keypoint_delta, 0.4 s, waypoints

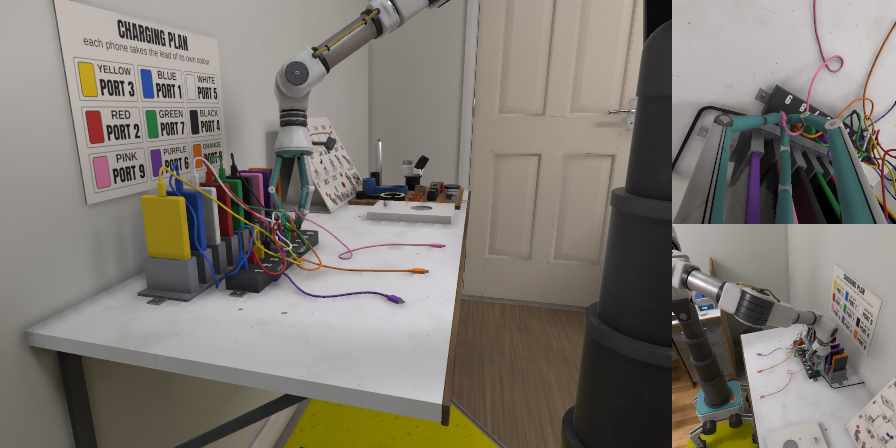R -91 232 925, 1 98 -20, -29 -19 -94, 1, tips 0 -10 197, 3 4 198, -3 4 198. Base. Camera 286, 0 25 97, 100 2 0

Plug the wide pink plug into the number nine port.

R510507497510513565462488442t500535483i456472468m544472469 B500500500
